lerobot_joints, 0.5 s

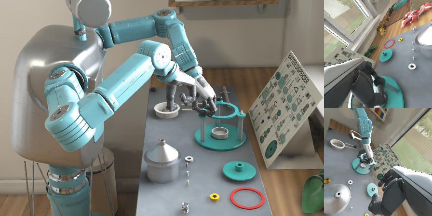R joints 121 78 -79 120 105 -76 5, 450 -291 272, 0 0 -100, 77 64 0, 13, tips 17 27 106, 17 67 108, 6 43 74. L joints 112 15 -100 99 70 -55 50, 530 -55 126, -1 1 -100, -74 67 1, 10, tips 17 -28 106, 18 -64 107, 6 -43 72. Torso joints 199. Base. Camera 436 -1474 865, -3 89 -45, 100 2 -3
{"right_j1.pos": 121.4, "right_j2.pos": 78.5, "right_j3.pos": -78.6, "right_j4.pos": 119.6, "right_j5.pos": 105.3, "right_j6.pos": -76.3, "right_j7.pos": 5.3, "right_grip.pos": 14, "right_thumb_x.pos": 17.1, "right_thumb_y.pos": 26.8, "right_thumb_z.pos": 106.3, "right_index_x.pos": 17.2, "right_index_y.pos": 67.0, "right_index_z.pos": 108.1, "right_middle_x.pos": 6.4, "right_middle_y.pos": 43.5, "right_middle_z.pos": 74.2, "left_j1.pos": 112.4, "left_j2.pos": 15.4, "left_j3.pos": -99.8, "left_j4.pos": 98.6, "left_j5.pos": 70.3, "left_j6.pos": -55.2, "left_j7.pos": 50.3, "left_grip.pos": 11, "left_thumb_x.pos": 17.3, "left_thumb_y.pos": -28.3, "left_thumb_z.pos": 105.9, "left_index_x.pos": 17.7, "left_index_y.pos": -63.7, "left_index_z.pos": 107.3, "left_middle_x.pos": 6.3, "left_middle_y.pos": -43.4, "left_middle_z.pos": 72.0, "t1.pos": 199.4, "forward.pos": 0.0, "left.pos": 0.0, "turn_left.pos": 0.0}

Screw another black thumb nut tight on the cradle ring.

{"right_j1.pos": 121.4, "right_j2.pos": 78.5, "right_j3.pos": -78.6, "right_j4.pos": 119.6, "right_j5.pos": 105.3, "right_j6.pos": -76.3, "right_j7.pos": 5.3, "right_grip.pos": 14, "right_thumb_x.pos": 17.0, "right_thumb_y.pos": 27.2, "right_thumb_z.pos": 106.3, "right_index_x.pos": 17.1, "right_index_y.pos": 66.9, "right_index_z.pos": 108.0, "right_middle_x.pos": 6.3, "right_middle_y.pos": 43.5, "right_middle_z.pos": 74.4, "left_j1.pos": 102.2, "left_j2.pos": 13.6, "left_j3.pos": -87.5, "left_j4.pos": 77.9, "left_j5.pos": 106.6, "left_j6.pos": -59.5, "left_j7.pos": -31.1, "left_grip.pos": 0, "left_thumb_x.pos": 17.2, "left_thumb_y.pos": -32.9, "left_thumb_z.pos": 105.0, "left_index_x.pos": 18.7, "left_index_y.pos": -56.6, "left_index_z.pos": 105.4, "left_middle_x.pos": 6.1, "left_middle_y.pos": -43.5, "left_middle_z.pos": 66.3, "t1.pos": 199.4, "forward.pos": 0.0, "left.pos": 0.0, "turn_left.pos": 0.0}
